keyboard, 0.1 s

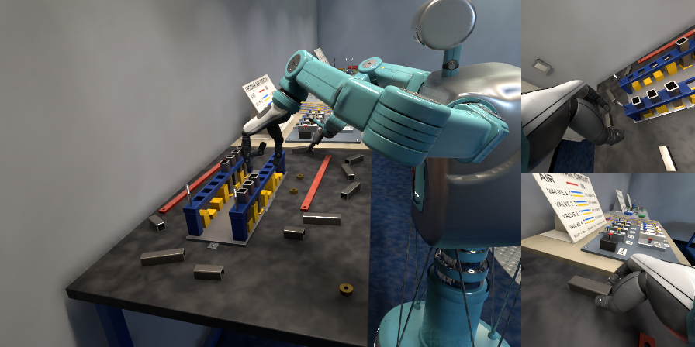R 173 474 1345, -55 82 18, 31 0 95, 10, tips 17 29 124, 15 63 125, 7 45 63. L -19 279 723, 0 100 0, 100 0 5, 28, tips 15 -17 125, 15 -76 126, 6 -44 74. Base. Camera 502, -3 39 92, 100 8 0

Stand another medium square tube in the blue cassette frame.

R> a1 r6 w1 k1 l4 x10
